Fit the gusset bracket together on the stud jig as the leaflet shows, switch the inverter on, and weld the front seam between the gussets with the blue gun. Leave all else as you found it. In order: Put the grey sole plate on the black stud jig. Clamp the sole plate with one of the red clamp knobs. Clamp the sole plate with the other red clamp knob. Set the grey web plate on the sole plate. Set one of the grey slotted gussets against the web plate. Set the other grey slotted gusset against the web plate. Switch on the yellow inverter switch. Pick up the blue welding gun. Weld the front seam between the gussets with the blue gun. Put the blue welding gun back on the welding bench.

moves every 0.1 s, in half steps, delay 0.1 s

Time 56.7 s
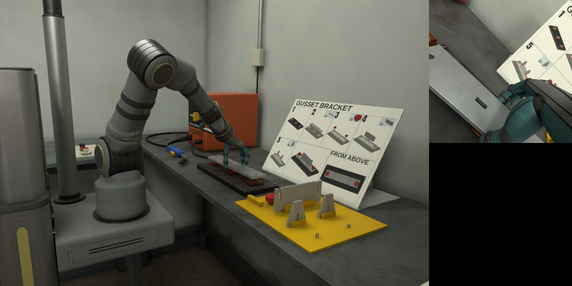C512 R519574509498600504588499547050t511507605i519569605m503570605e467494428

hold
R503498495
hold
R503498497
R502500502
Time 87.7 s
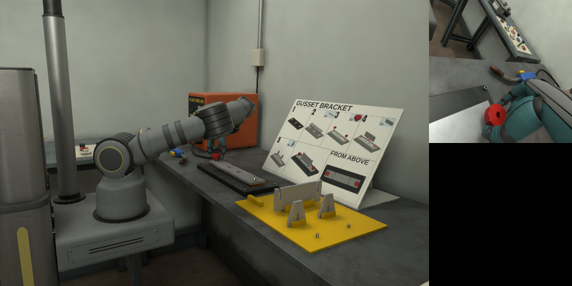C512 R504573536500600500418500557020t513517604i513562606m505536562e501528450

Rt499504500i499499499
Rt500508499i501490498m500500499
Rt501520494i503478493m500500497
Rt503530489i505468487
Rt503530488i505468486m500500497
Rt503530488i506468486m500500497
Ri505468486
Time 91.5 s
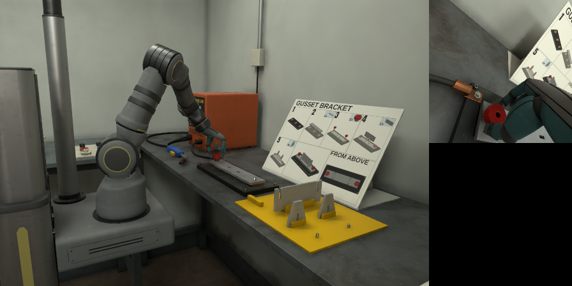C512 R504573537500600500600500497016t513520604i512559605m505537553e471495462

R502498498500560500500e600584527
R500498498500550500500e591590523
R498500500500540500500e589610523
R500498498500536500500e591640525
R502498498500526500500e567616518
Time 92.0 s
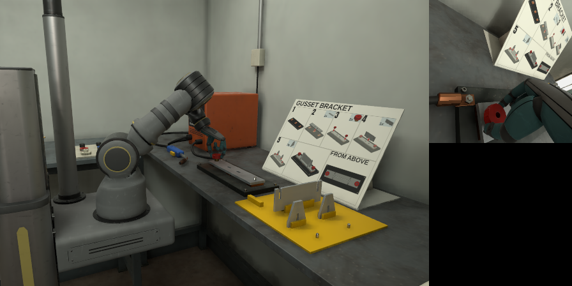C512 R504573537500600500592500461015t513520604i512559605m505537553e492515467

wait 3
Rt503530489i505470488
Rt501515496i502485496
Rt500499500i499500500
Ri500501500
Rt500499500i500502500
Rt500499500i500502500
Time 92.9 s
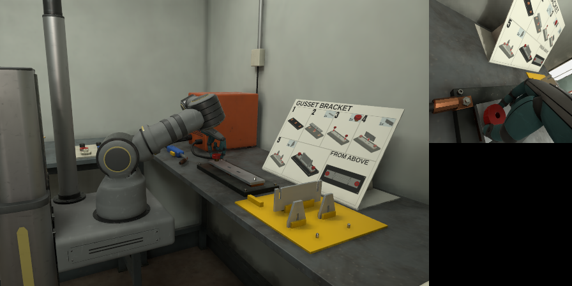C512 R504573536500600500589500455020t513517605i512561605m505537553e496524469

R502500498t500498500i500503500
Rt500491500i500508500m500499504
Rt500493500i500505500m500500505
Rt500496500m500500505
Rm500500505
Rm500500505
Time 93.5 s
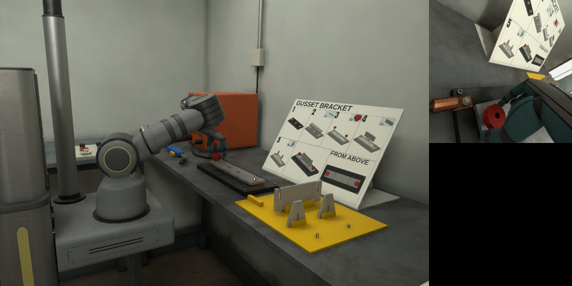C512 R504573536500600500589500455030t513510605i512567605m505537557e496524469

Rm500500504
Rm500500502
hold
hold
R500498500500480500500e497480484
R500498500500456500500e490458463
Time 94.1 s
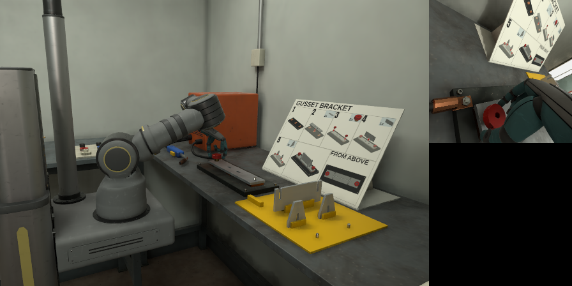C512 R504573536500600500590500457029t513510605i512567605m505537562e496523468

R500498498500430500500e491450441
R501500496500414500500
R502500498500398502500
R502500498500388502500e518510396
R502500500500380502500
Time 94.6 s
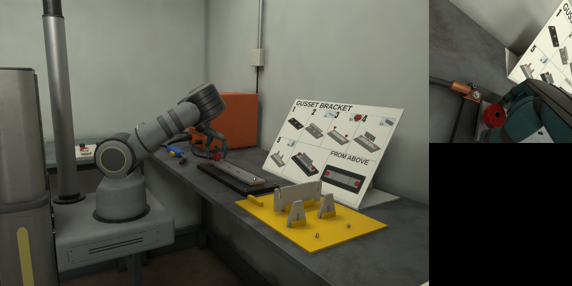C512 R504573536500600499598500518029t513510605i512567605m505537562e496517453

R500498498502376500500
R500498498502372500500e509538400
R502498498502372500500e500526414
R502498500500372502500e499524439
R502498500500374502500e502524465
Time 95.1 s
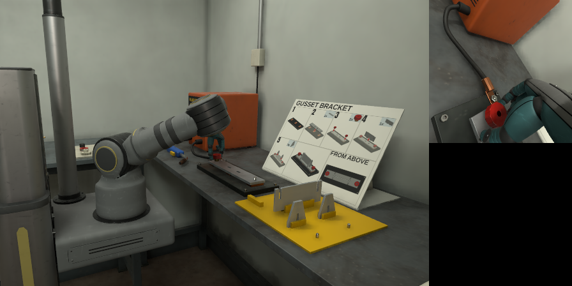C512 R504573536501600499546501589029t513510605i512567605m505537562e498523433

R504498501503374503500e510530492
R504498501503374503500e516528517
R504498501503378503500e520526543
R500498502502382502500e518516562
R500498502502394502500e511504571
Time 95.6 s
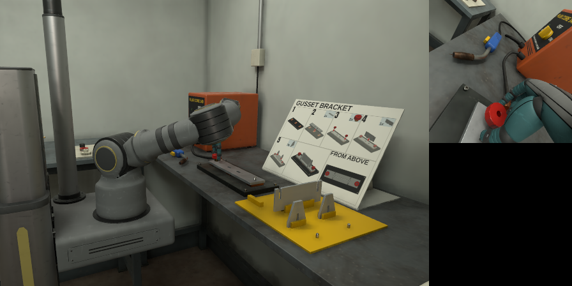C512 R504573536500600499460501592029t513510605i512567605m505537562e501528437

R500498502502408500500e504492573
R500498500500426500500
R500500500500442500500
R500500498500464500500
hold
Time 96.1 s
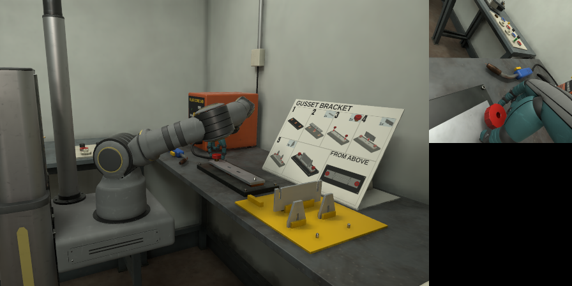C512 R504573536500600500419499559029t513510605i512567605m505537562e502529449

hold
R500498500
hold
Rt500503500i501497500
Rt500505500i501495500
Ri500495500
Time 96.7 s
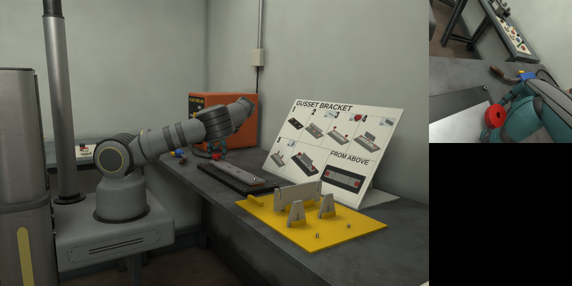C512 R504573536500600500418500557026t513513605i513565605m505537562e502529450

Rt500505500i500495500
Rt500505500i500495500
Ri500495500
Rt500505500i500499500
Rt500505499i501494499
Rt501517496i502482495m500500498
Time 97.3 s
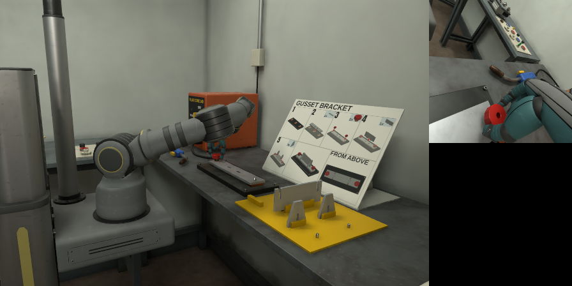C512 R504573536500600500418500557016t513520605i513560605m505537561e502529450

Rt502528490i504471489m500500497
Rt503531488i505468487
Rt503531487i505468486m500500497
hold
Rm500500497
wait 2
R502498500500522500500m500500498
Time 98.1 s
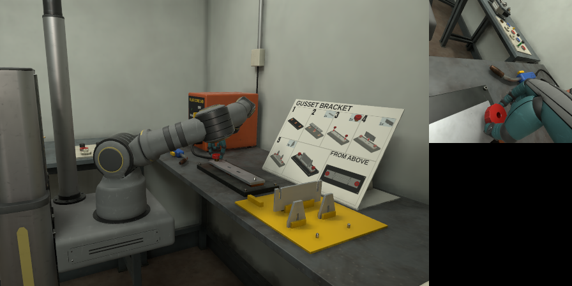C512 R504573536500600500418500557015t513520604i513559605m505537556e502529450

R502498500500544500500
R502498500500562500500
R502498500500568500500m500501498
R500498500500570500500
R502498500500570500500
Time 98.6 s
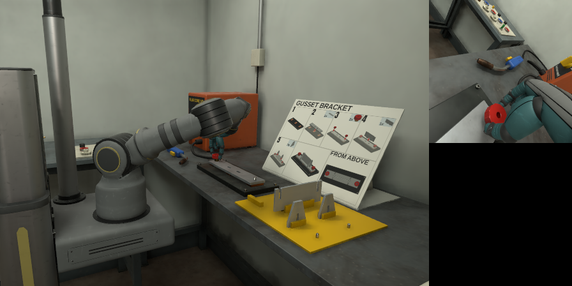C512 R504573536500600500446500584016t513520604i513559605m505538553e499523441

R502498500500570500500
R502498500500568500500
R502498498500568500500
R502498498502568500500
R502498498500570500500
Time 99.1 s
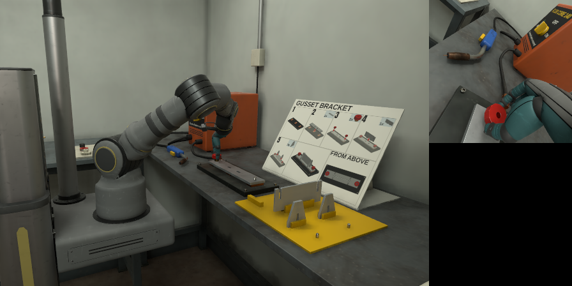C512 R504573536500600500493500600016t512520604i513559605m505538553e489508437

R502498498500570500500
R502498498500570500500
R502500498500568500500
R502500498500568500500
R502500498498568498500t507530488
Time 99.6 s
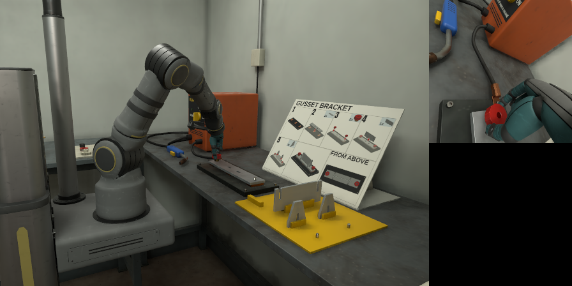C512 R504573536499600501541500591015t509521604i514559605m505538553e469492446

R503498497498570498500
R503498497498568498500e433480549
R505498495500556500500t510531488
R505498495500542500500
R502500498500496500500t513531488
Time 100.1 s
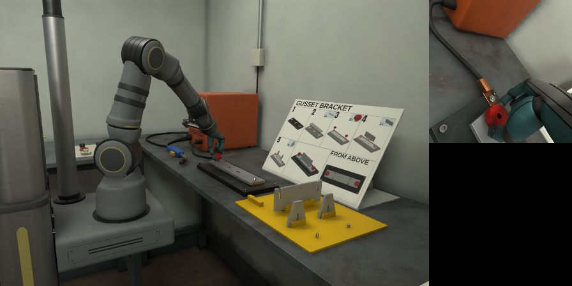C512 R504573537500600501575500566015t506521604i515559605m505538553e456487456

hold
Rt516531487
hold
hold
Rt512526492i502473490
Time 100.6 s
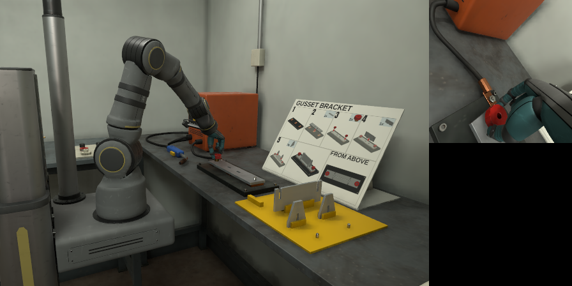C512 R504573537500600501570499572016t508520604i515559605m505538553e457487455

Rt505510498i500490498
Rt500499500i499500500
Ri499501500
Rt500498500i499501500
Rt501498500i500502500
Rt501494500i499504500m500500501
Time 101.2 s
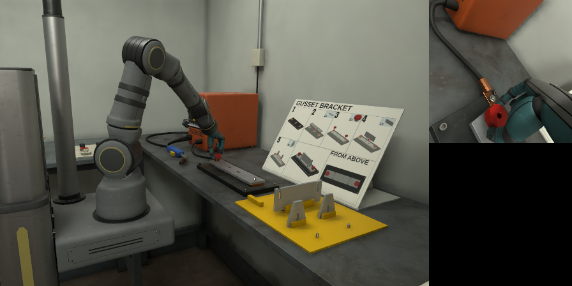C512 R504573537500600500570500571020t507518604i515562606m505538553e457487455

Rt503492500i498509499m500499504
R502498500t504494500m500500505
Ri499503500m500500505
Rt503499500i499499500m500500505
Rm500499504
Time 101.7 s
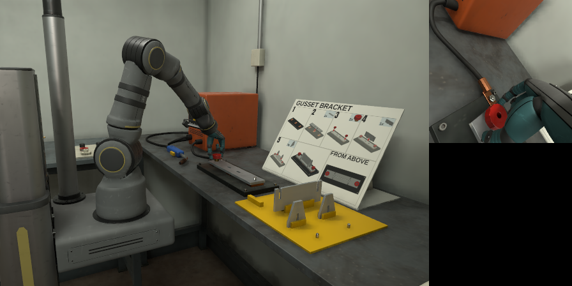C512 R504573537500600500570500571030t511511604i513569605m505537559e457487455

hold
Ri500499500
Rm500500501
Rt500501500
R502498500
R502478498500498500500
R506456490
R517446474500496500500e468490474
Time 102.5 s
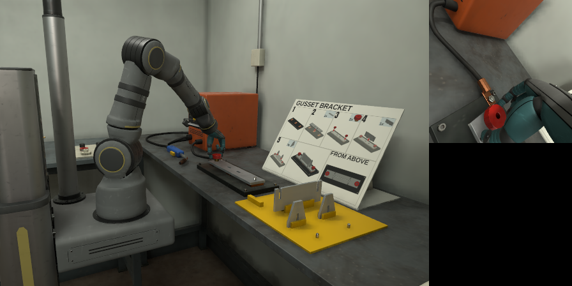C512 R504570536500600500570500572029t512511604i513568605m505537562e455487454

R531454454500492500500e467492472
R546472431500488502500
R564486408500484500500
R576494389500480500500
R586500377500478500500
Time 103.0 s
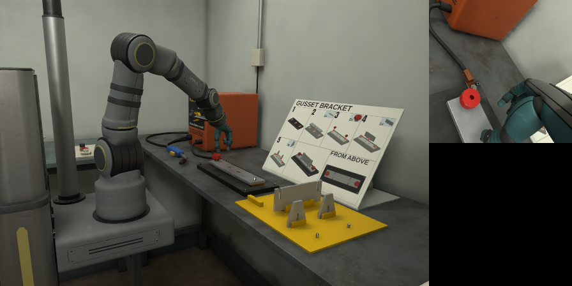C512 R513564522500600500563500577029t512511604i513568605m505537562e455487443

R587502374498478500500
R587506374498478500500
R585506375498478500500
R585506373500478500500
R587504372500480500500
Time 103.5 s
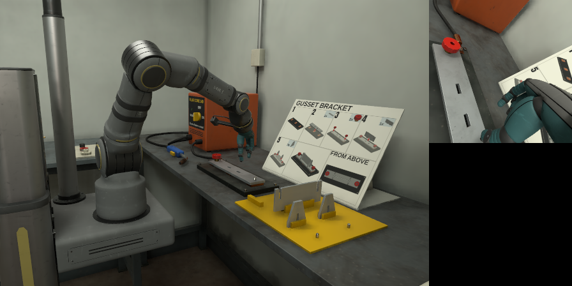C512 R531565496500600500550500587029t512511604i513568605m505537562e466498419

R587504372498480500500
R583506375498480500500
R580508380498480500500
R574508390498480500500
R567508403498482500500
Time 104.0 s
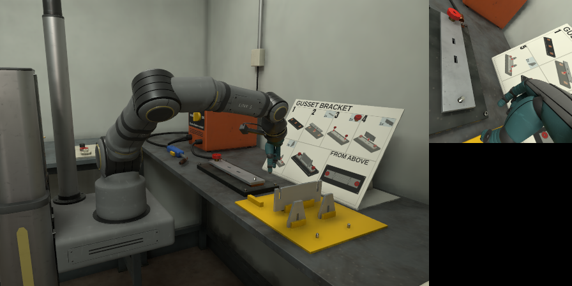C512 R548566470499600500536500593028t512511604i513568605m505537562e474512407

R556508418498486500500
R545506435500488500500
R533504454
R519502475
hold
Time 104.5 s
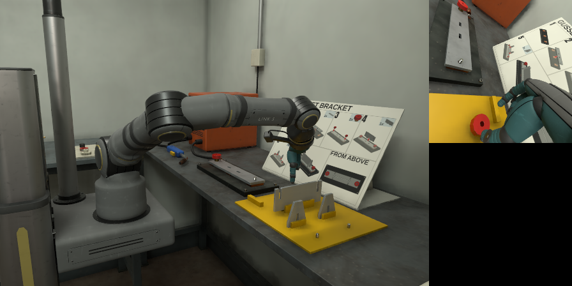C512 R557567457499600500528500596029t512511604i513568605m505537562e479520405

R502500498
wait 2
R501514504t500498500i500502500
R500530508
R500546510
R500552508
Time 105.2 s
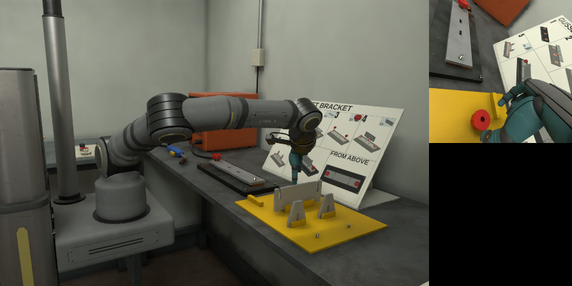C512 R558570457499600500529500596031t512510604i513569605m505537562e480521405

R499548504
R500540502
hold
R500510500
hold
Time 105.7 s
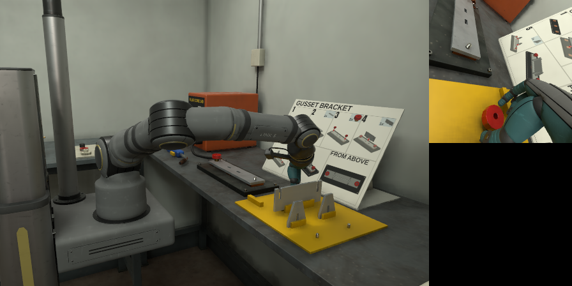C512 R558578457499600500529500596031t512509604i513569605m505537562e481524404

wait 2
Rt500504500i500497500
Rt500506500i500495500
Ri500495500
Rt500504500i500495500
Rt500504500i500495500
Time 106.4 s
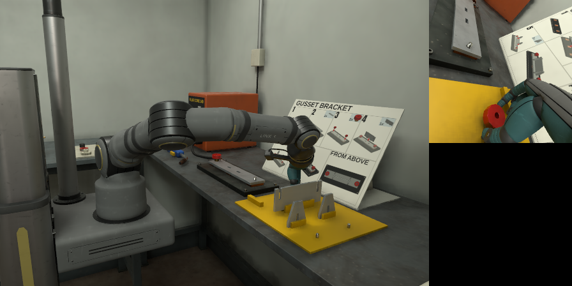C512 R557578457499600500529500596024t512514604i513565605m505537562e481524404

Ri500495500
Rt500503500i500495500
Rt500503500i500499500
Rt501504500i501495499m500500499
Rt501510498i501489497m500500497
